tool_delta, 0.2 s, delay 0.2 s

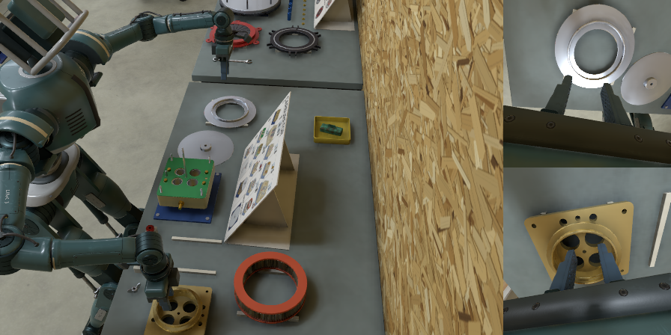R -226 1127 717, 8 100 0, 3 -1 100, 32. L -111 1047 1624, -2 98 -17, -10 -18 -98, 43. Base. Camera 2019, -1 68 73, 100 1 0

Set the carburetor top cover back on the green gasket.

R503493525502499508500 L500500500 B500500500
